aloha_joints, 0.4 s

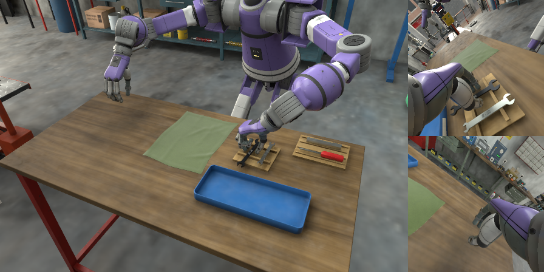R joints 100 48 -55 93 -121 78 -151, 624 -233 977, 0 0 -100, 99 14 0, 30, tips 15 24 124, 21 70 125, 4 69 125, -12 70 122. L joints 118 53 -103 77 129 -64 -79, 538 229 866, 0 0 -100, 0 100 0, 24, tips 15 -27 124, 24 -66 125, 6 -66 126, -10 -40 66. Torso joints 381. Base. Camera 1262 553 1510, -65 -46 -60, -55 84 -4
[2.064, 0.918, -1.792, 1.352, 2.258, -1.122, -1.374, 0.25, 0.015, -0.027, 0.124, 0.024, -0.066, 0.125, 0.006, -0.066, 0.126, -0.010, -0.040, 0.066, 1.737, 0.845, -0.952, 1.629, -2.113, 1.354, -2.638, 0.31, 0.015, 0.024, 0.124, 0.021, 0.070, 0.125, 0.004, 0.069, 0.125, -0.012, 0.070, 0.122, 0.381, 0.000, 0.000, 0.000]

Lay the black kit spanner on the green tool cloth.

[2.064, 0.918, -1.791, 1.350, 2.258, -1.123, -1.376, 0.14, 0.015, -0.032, 0.124, 0.024, -0.062, 0.125, 0.006, -0.060, 0.126, -0.010, -0.040, 0.066, 1.737, 0.845, -0.952, 1.629, -2.113, 1.354, -2.638, 0.31, 0.015, 0.024, 0.124, 0.021, 0.070, 0.125, 0.004, 0.069, 0.125, -0.012, 0.070, 0.122, 0.381, 0.000, 0.000, 0.000]
